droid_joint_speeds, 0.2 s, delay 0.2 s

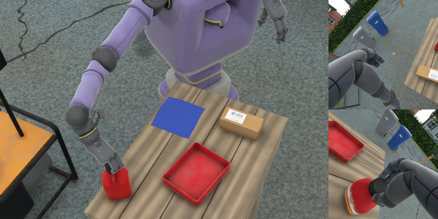R joints 61 65 -20 40 81 -75 -52, 508 -691 974, 2 -1 -100, 97 23 2, 34, tips 16 14 106, 26 64 107, 7 64 107. L joints 121 7 -82 92 78 -97 84, 482 -34 1192, 0 0 -100, -100 0 0, 83, tips 17 11 104, 26 -92 107, 7 -92 107. Torso joints 327. Camera 1289 -881 2112, -58 30 -75, 52 85 -6

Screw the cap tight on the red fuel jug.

[-0.04, -0.04, 0.01, -0.06, 0.01, 0.05, -0.06, 0.78, 0.004, 0.012, -0.006, 0.000, -0.008, -0.006, 0.000, 0.000, 0.000, 0.00, -0.02, 0.00, -0.03, 0.00, 0.00, -0.01, 0.00, 0.000, 0.000, 0.000, 0.000, 0.000, 0.000, 0.000, 0.000, 0.000, -0.001]
